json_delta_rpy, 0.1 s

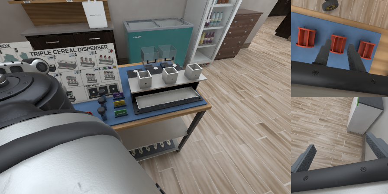R 413 -356 462, 77 -36 -53, -18 -92 36, 110. L 33 532 101, -16 -28 -95, -87 50 0, 36. Base. Head 45 46. Camera 97 57 511, 49 49 -72, 71 -71 0

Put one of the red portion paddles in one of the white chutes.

{"left": {"position": {"x": 0.2, "y": 0.3, "z": -4.4}}}
